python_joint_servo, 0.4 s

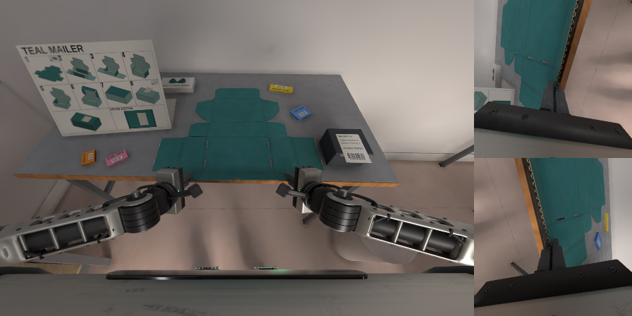R joints 16 57 -69 130 -11 -59 -8, 362 -162 39, 72 18 -68, 69 0 73, 2. L joints 18 54 -71 130 -12 -62 -7, 361 151 40, 72 -17 -68, -69 0 -73, 2. Torso joints 459. Base. Head 0 56. Camera 111 0 519, 56 0 -83, 0 -100 0
right.servo_j([0.286, 0.987, -1.201, 2.266, -0.200, -1.038, -0.141])
right.gripper.move(0.002)
left.servo_j([0.315, 0.950, -1.241, 2.267, -0.210, -1.085, -0.129])
left.gripper.move(0.002)
torso.move(0.459)
base.move(0.000, 0.000, 0.000)
head.move(-0.002, 0.978)

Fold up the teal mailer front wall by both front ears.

right.servo_j([0.500, 0.990, -1.201, 2.260, 0.295, -1.123, -0.297])
right.gripper.move(0.000)
left.servo_j([0.493, 0.936, -1.195, 2.254, 0.285, -1.182, -0.293])
left.gripper.move(0.000)
